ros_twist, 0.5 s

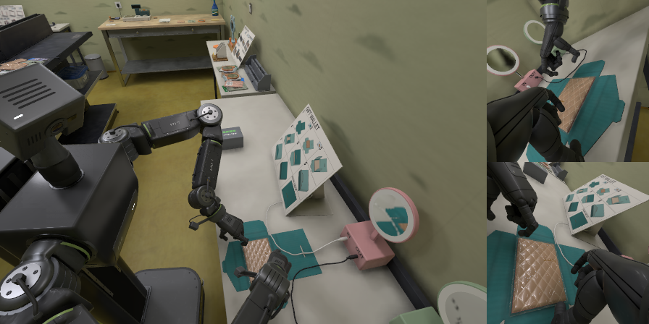R 527 -96 56, -5 7 -100, 53 85 3, 32, tips 13 9 91, 13 70 91, 5 37 63, -8 34 56, -18 33 50. L 422 10 37, 9 -12 -99, -89 43 -13, 32, tips 13 -9 91, 13 -70 92, 5 -36 63, -8 -34 55, -18 -33 50. Base. Camera 429 -382 759, 5 74 -67, 100 -6 0

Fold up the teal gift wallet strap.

right_twist: {linear: {x: 0.014, y: 0.052, z: -0.022}, angular: {x: -0.02, y: -0.03, z: 0.73}}
right_gripper: {position: 0.032}
right_thumb: {thumb_x: 0.000, thumb_y: 0.000, thumb_z: 0.000}
right_index: {index_x: 0.000, index_y: 0.000, index_z: 0.000}
right_middle: {middle_x: 0.000, middle_y: 0.000, middle_z: 0.000}
right_ring: {ring_x: 0.000, ring_y: 0.000, ring_z: 0.000}
right_little: {little_x: 0.000, little_y: 0.000, little_z: 0.000}
left_twist: {linear: {x: -0.037, y: -0.063, z: -0.028}, angular: {x: 0.04, y: -0.10, z: -0.47}}
left_gripper: {position: 0.032}
left_thumb: {thumb_x: 0.000, thumb_y: 0.000, thumb_z: 0.000}
left_index: {index_x: 0.000, index_y: 0.000, index_z: 0.000}
left_middle: {middle_x: 0.000, middle_y: 0.000, middle_z: 0.000}
left_ring: {ring_x: 0.000, ring_y: 0.000, ring_z: 0.000}
left_little: {little_x: 0.000, little_y: 0.000, little_z: 0.000}
cmd_vel: {linear: {x: 0.000, y: 0.000}, angular: {z: 0.000}}
